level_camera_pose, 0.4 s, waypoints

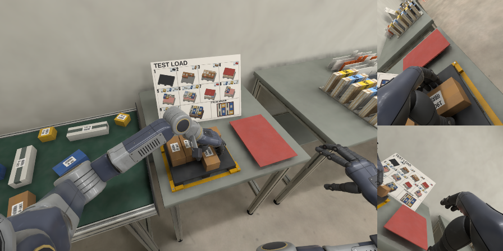R 405 472 270, -22 71 67, -22 -71 67, 96, tips 15 -12 123, 21 106 124, 4 106 125, -13 107 122, -28 104 102. L 79 573 384, 0 100 0, -95 0 -30, 70, tips 15 -4 125, 21 -89 126, 4 -90 125, -12 -90 122, -27 -91 108. Base. Camera 643, 0 73 69, 100 0 0
R601618317478571567478429567096t500500500i500500500m500500500r500500500l500500500 L520643346500600500405500470070t500500500i500500500m500500500r500500500l500500500 B500500500

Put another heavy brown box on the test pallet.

L517634345500600500405500470076t500503500i500497500m500497500r499497500l500497499
